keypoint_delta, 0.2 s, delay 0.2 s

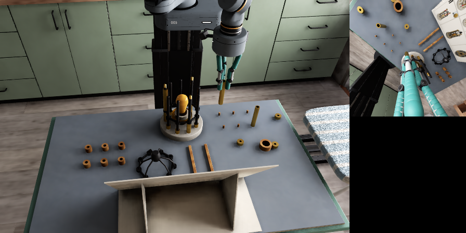R 169 625 816, 1 100 -1, 15 -1 -99, 15. Base. Camera 863, 0 69 72, 100 -1 0

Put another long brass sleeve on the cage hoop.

R433439482500500495498500506 B500500500
